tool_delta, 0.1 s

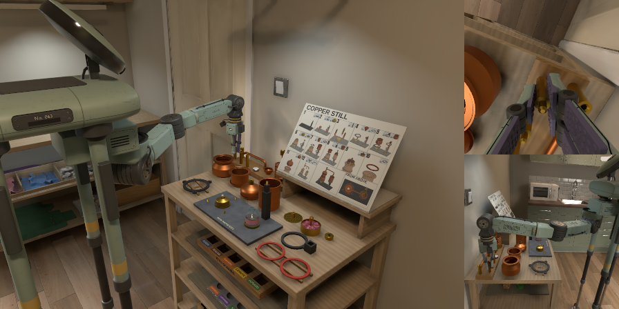R 12 629 1608, 0 100 0, 51 0 86, 13. Base. Camera 715, 0 38 93, 100 0 0

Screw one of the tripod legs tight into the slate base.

R496495461500500500495 B500500500
